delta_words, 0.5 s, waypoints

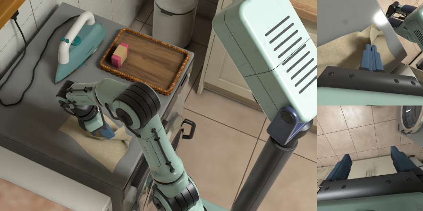R 511 1089 656, 0 100 0, -91 0 41, 94. L -89 1305 683, 46 88 -9, 27 -24 -93, 2. Camera 1354, 5 85 52, 100 -5 0

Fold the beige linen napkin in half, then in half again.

L left 1 up 4 near 14 tipaway 15 cw 9 tipleft 2 open 2
